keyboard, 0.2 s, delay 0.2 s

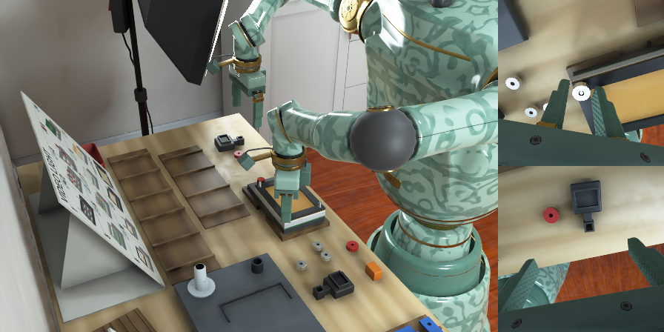R -10 723 1288, -1 100 0, -44 -1 90, 108. L 74 760 936, 0 100 0, 10 0 99, 28. Base. Camera 825, 0 57 82, 100 1 0

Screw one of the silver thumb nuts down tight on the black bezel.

L> s1 q3 x18
